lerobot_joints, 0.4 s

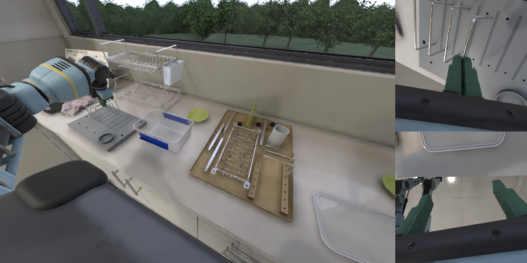R joints 125 79 -74 123 108 -111 36, 354 -381 1107, 0 0 -100, 20 -98 0, 90. L joints 115 72 -90 62 63 -84 -14, 489 740 991, 3 46 -89, -8 -88 -46, 3. Torso joints 434. Base. Head 26 43. Camera 173 37 1350, 65 33 -68, 45 -90 0
{"right_j1.pos": 125.3, "right_j2.pos": 79.0, "right_j3.pos": -74.0, "right_j4.pos": 123.3, "right_j5.pos": 108.1, "right_j6.pos": -111.3, "right_j7.pos": 36.4, "right_grip.pos": 81, "left_j1.pos": 114.7, "left_j2.pos": 72.2, "left_j3.pos": -90.2, "left_j4.pos": 62.0, "left_j5.pos": 63.1, "left_j6.pos": -84.3, "left_j7.pos": -13.9, "left_grip.pos": 2, "t1.pos": 433.9, "forward.pos": 0.0, "left.pos": 0.0, "turn_left.pos": 0.0, "pan.pos": 26.5, "tilt.pos": 43.1}

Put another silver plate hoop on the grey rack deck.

{"right_j1.pos": 125.3, "right_j2.pos": 79.0, "right_j3.pos": -74.0, "right_j4.pos": 123.3, "right_j5.pos": 108.1, "right_j6.pos": -111.3, "right_j7.pos": 36.4, "right_grip.pos": 81, "left_j1.pos": 112.8, "left_j2.pos": 70.8, "left_j3.pos": -90.4, "left_j4.pos": 57.8, "left_j5.pos": 62.6, "left_j6.pos": -81.4, "left_j7.pos": -13.9, "left_grip.pos": 0, "t1.pos": 433.9, "forward.pos": -0.1, "left.pos": 0.1, "turn_left.pos": 0.0, "pan.pos": 26.5, "tilt.pos": 43.1}
